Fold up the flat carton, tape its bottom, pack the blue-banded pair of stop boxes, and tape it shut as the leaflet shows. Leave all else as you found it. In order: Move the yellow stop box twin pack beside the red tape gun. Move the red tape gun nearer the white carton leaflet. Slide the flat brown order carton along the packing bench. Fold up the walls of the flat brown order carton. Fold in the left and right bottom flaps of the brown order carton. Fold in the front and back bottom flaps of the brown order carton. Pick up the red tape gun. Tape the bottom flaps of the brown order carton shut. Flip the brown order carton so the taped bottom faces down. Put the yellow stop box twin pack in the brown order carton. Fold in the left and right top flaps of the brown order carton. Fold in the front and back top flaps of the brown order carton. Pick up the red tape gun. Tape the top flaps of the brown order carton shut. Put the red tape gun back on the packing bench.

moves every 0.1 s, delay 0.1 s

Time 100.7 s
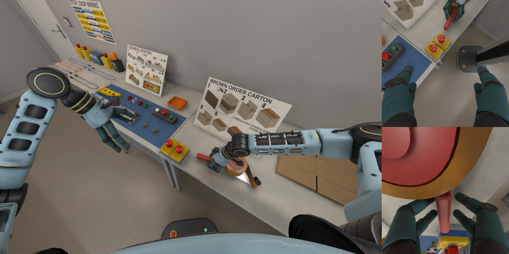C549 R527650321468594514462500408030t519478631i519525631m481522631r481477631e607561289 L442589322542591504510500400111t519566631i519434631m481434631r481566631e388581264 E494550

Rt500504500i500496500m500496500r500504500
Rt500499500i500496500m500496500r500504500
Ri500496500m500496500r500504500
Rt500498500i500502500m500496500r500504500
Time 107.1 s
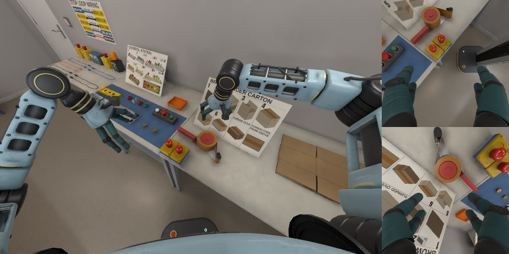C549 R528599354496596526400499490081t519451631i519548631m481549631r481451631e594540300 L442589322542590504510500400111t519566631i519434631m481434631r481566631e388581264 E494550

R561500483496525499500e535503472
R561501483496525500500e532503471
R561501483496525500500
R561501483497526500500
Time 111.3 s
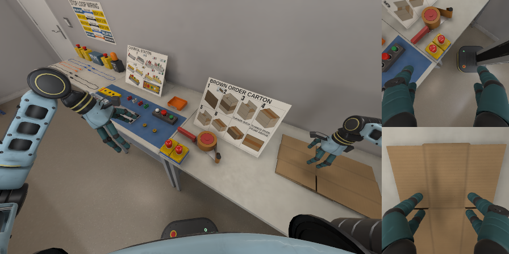C549 R647637322500600501554500584081t519451631i519548631m481549631r481451631e625554254 L442589323542591504510500400111t519566631i519434631m481434631r481566631e388581264 E494550

R500516499
R502533499499500500500
R502539499
R502534499
R501526499
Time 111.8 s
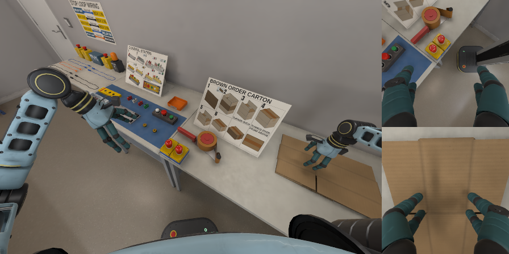C549 R648645322499600500554501584081t519451631i519548631m481549631r481451631e624554259 L442589323542591504510500400111t519566631i519434631m481434631r481566631e388581264 E494550

R499519497501500499500
R491512488
R483508477501499499500
R476508468501499500500
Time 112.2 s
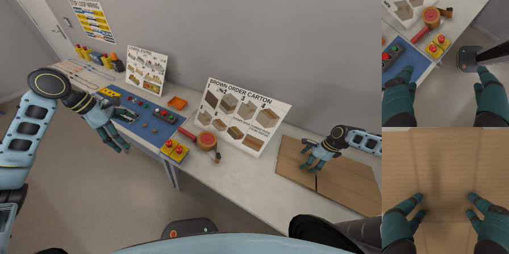C549 R648651322500600499554501584082t519451631i519549631m481551631r481453630e623555263 L442589323542591504510500400111t519566631i519434631m481434631r481566631e388581264 E494550

R474508464501498501500i500498501m500493501r500497501
R473508462m500493501r500490501
R473508461501498501500m500493501r500484502
R472508460m500493501r500480501
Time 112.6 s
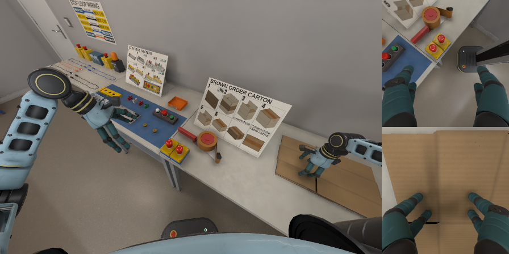C549 R641651313501600499552500586083t519451631i519550631m481552630r481465630e626555251 L442589323542590504510500400111t519566631i519434631m481434631r481566631e388581264 E494550

R472508460501499502500i500497500m500493501r500476500
R473508460501499502500i500498500r500473500
R473508460501499502500r500471499
R473508461501498502500r500483498
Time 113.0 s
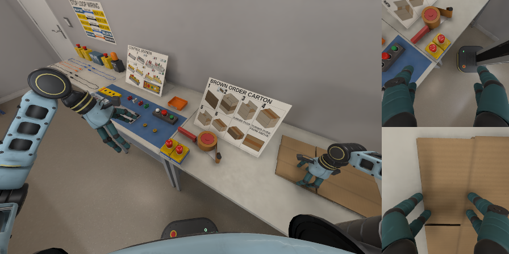C549 R632651302502600499550500587082t519451631i519549631m481551631r481457631e627553239 L442589323542590504510500400111t519566631i519434631m481434631r481566631e388581264 E494550

R473506461i500495501m500489502r500503500
R472505462498498503500i500494501m500487502r500510500
R472505463497498503500i500495501m500486502r500510501
R471505464497497503500m500486502
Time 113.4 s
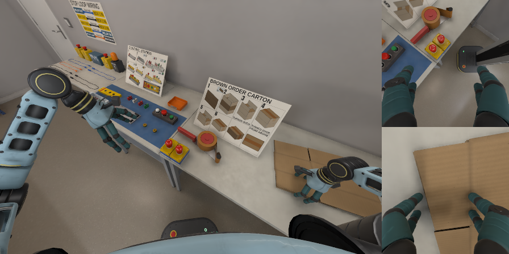C549 R624652291503600503548496588083t519451631i519550631m481554630r481445631e625551229 L442589323542591504510500400111t519566631i519434631m481434631r481566631e388581265 E494550

R470505468497496503500m500485502
R466505477497492502500i500494501m500485502
R461505487496488502500m500485502r500501500
R457505495496485502500i500495501m500485502e505503514
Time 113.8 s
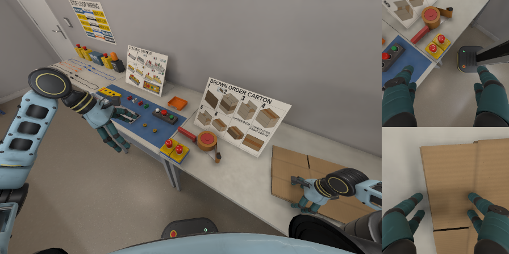C549 R615652282502600503544496590082t519451631i519549631m481551631r481450631e623548222 L442589323542591504510500400111t519566631i519434631m481434631r481566631e388581265 E494550

R458503499496484503500e505505517
R468492500497488503500e502502505
R481482500497492503500m500491501e499498495
R492481500i500500501
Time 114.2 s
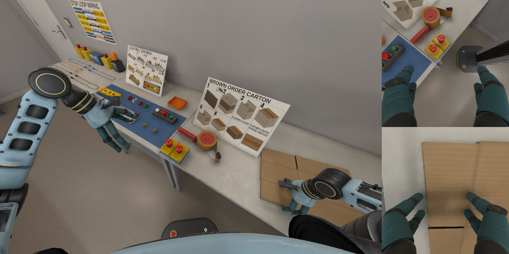C549 R602651281502600502531498595078t519451631i519545632m481544632r481451631e624549224 L442589323542591504510500400111t519566631i519434631m481434631r481566631e388581265 E494550

Ri500504500m500499500
Ri500504499m500508499
Ri500504499m500510499
R500499500
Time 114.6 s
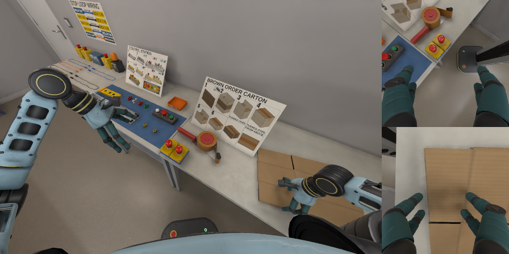C549 R600647281500600500527500596079t519451631i519546632m481540632r481451631e623548222 L442590323542591504510500400111t519566631i519434631m481434631r481566631e388581264 E494550

Rm500505499
B500499496
B499497486
B497494471
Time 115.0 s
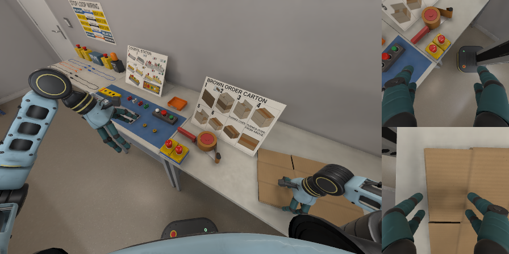C549 R600647281500600500527500596081t519451631i519548631m481548631r481451631e623548222 L442590323542591504510500400111t519566631i519434631m481434631r481566631e388581264 E494550

B496490457
B495487444
B493486435
B492485429
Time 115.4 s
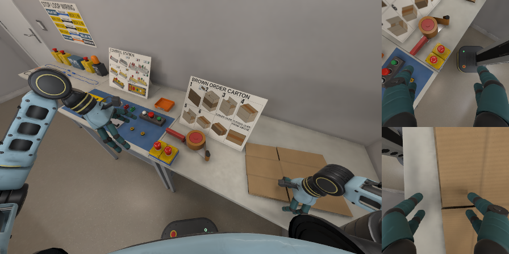C549 R600647281500600500527500596081t519451631i519548631m481549631r481451631e623548222 L442590323542590504510500400111t519566631i519434631m481434631r481566631e388581264 E494550

B493484426
R499499498 B493484427
B493485432
B494487440
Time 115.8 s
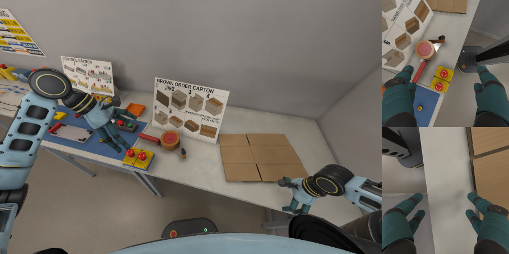C549 R600647281500600500527500596081t519451631i519548631m481549631r481451631e623548222 L442590323542591504510500400111t519566631i519434631m481434631r481566631e388581264 E494550

B495489451
B497492464
B498496480
hold
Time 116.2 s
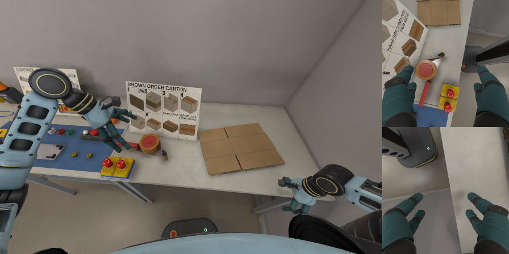C549 R600647281500600500527500596081t519451631i519548631m481549631r481451631e622548222 L442589323542591504510500400111t519566631i519434631m481434631r481566631e387581264 E494550

hold
hold
hold
hold
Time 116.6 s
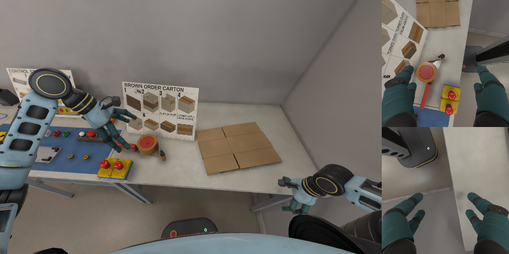C549 R600647281500600500527500596081t519451631i519548631m481549631r481451631e623548222 L442590323542591504510500400111t519566631i519434631m481434631r481566631e388581264 E494550

R505499514500496503500 L518514496500499502500t500496500i500505500m500505500r500495500e498497499
R509498530500492505500 L534529493500498504500t500488500i500512500m500512500r500488500e498495501
R512497544500489507500 L548542491499497506500t500488500i500512500m500512500r500488500e504501506
R514496550501488508500 L553546491499497506500t500489500i500511500m500511500r500489500
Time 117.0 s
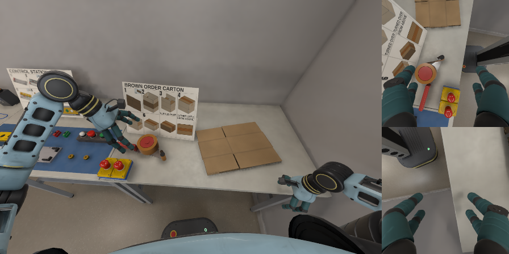C549 R601647284498600499524501597081t519451631i519548631m481549631r481451631e624549225 L446593322540591504511500401106t519561631i519438631m481438631r481561631e388581265 E494550

R514496551501488508500 L555547490499497506500t500497501i500505501m500505501r500495501
R514495551501487508500 L556547489499497506500t500485501i500524501m500524501r500476501
R513495550501487508500 L555547488499497506500t500497500i500505500m500505500r500495500
R513495550501487508500 L556547488500497506500t500483500i500525499m500525499r500475499
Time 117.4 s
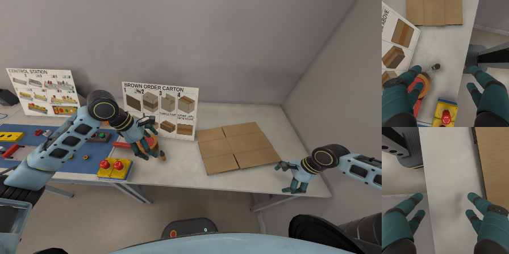C549 R605646300489599498511503599081t519451631i519548631m481549631r481451631e625552236 L462608319533594504514499401082t519550632i519451632m481451632r481549632e393585268 E494550

R513496551501488508500 L556548489500497506500t500504498i500492498m500492498r500508498
R513496551501488508500 L556548489500497506500t500505499
R513496551501488508500 L555548489500497506500i500487499m500487499
R513495550501488508500 L555547489500497506500
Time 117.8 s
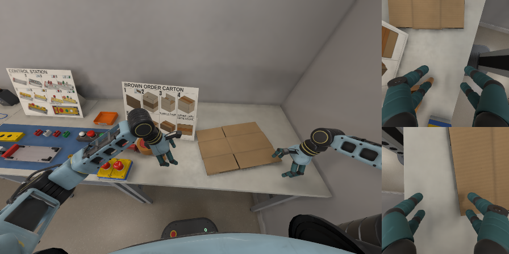C549 R610645316480598496496503600081t519451631i519548631m481549631r481451631e625554251 L480624316526597504518499402070t519545631i519458632m481458632r481542632e405592273 E494550

R513495550501488508500 L555547489500497506500
R512495547502488508500e479506555 L552545490500497506500r500501500
R508497535502491505500e482506541 L538532492
Re489504524 L522518494
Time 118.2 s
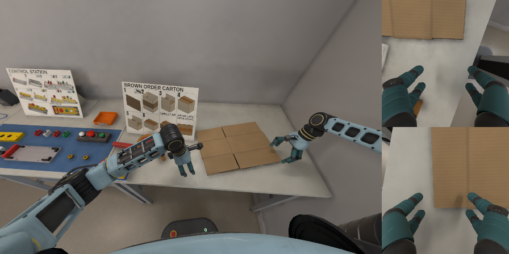C549 R614644332471595493482502598081t519451631i519548631m481549631r481451631e620556268 L497639313519598503521499402080t519549631i519452631m481452631r481549631e420598277 E494550

R501498507501498500500
hold
hold
hold
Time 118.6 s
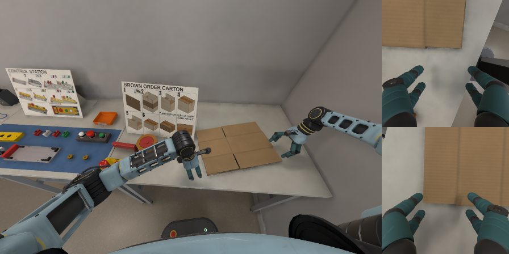C549 R615643337469595493478500597081t519451631i519548631m481549631r481451631e618556274 L502643312517599504522500402080t519549631i519452631m481452631r481549631e425600277 E494550

hold
hold
R499499498
R499498497 L498499499
